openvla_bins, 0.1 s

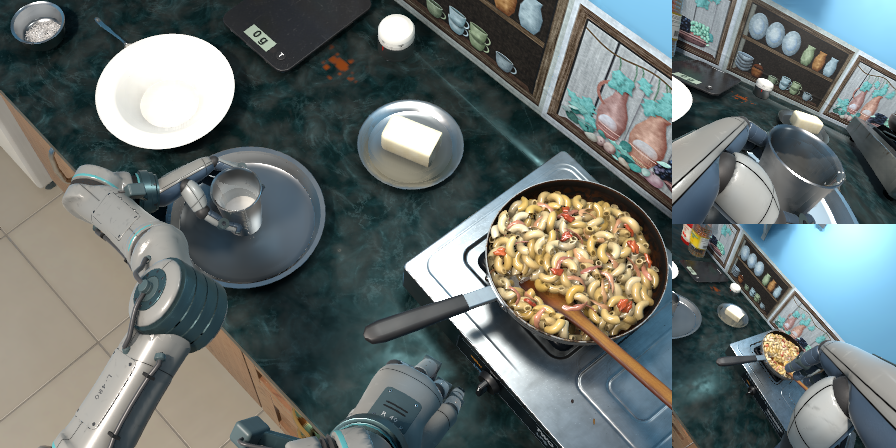R 48 187 862, 3 46 89, 52 -77 38, 93, tips 15 -10 122, 21 103 119, 4 105 123, -13 105 119, -28 101 98. L -138 -30 1403, 83 52 19, -43 82 -38, 56, tips 16 -8 123, 21 -80 123, 4 -79 123, -13 -78 120, -28 -73 108. Camera 1286, -3 -46 -89

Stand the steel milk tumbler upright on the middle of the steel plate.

128 128 128 128 128 128 255 128 128 128 128 128 128 128 128 128 128 128 128 128 128 128 128 128 128 128 128 128 157 128 132 128 128 125 128 128 125 128 128 126 128 128 126 128
